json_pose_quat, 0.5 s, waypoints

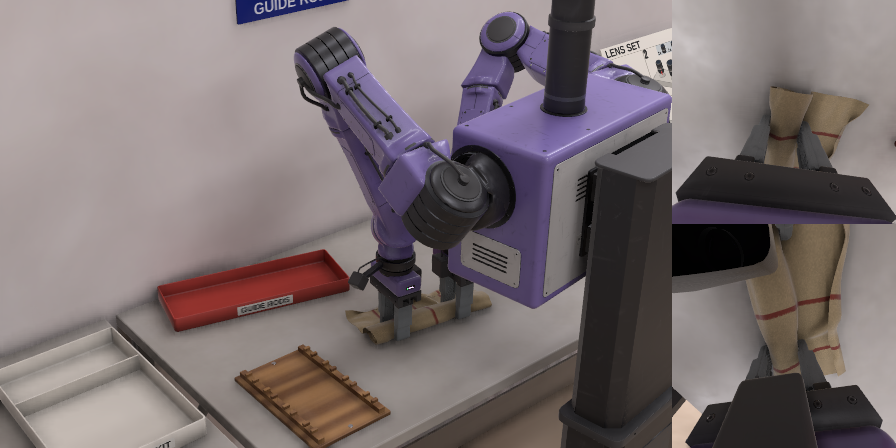R 269 -40 814, 0 0 -100, 96 -27 0, 38. L 304 89 813, 1 -1 -100, 97 -26 1, 39. Base. Camera -719 1210 1815, 64 -61 -46, -70 -71 -2
{"right": {"position": [0.269, -0.040, 0.814], "rotation": [0.000, -0.797, -0.604, -0.001], "gripper": 0.038}, "left": {"position": [0.304, 0.089, 0.813], "rotation": [0.007, 0.794, 0.608, 0.003], "gripper": 0.039}, "base": [0.000, 0.000, 0.000]}

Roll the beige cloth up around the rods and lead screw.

{"right": {"position": [0.270, -0.039, 0.824], "rotation": [0.002, -0.795, -0.606, 0.001], "gripper": 0.029}, "left": {"position": [0.306, 0.090, 0.825], "rotation": [0.006, 0.794, 0.608, 0.001], "gripper": 0.029}}
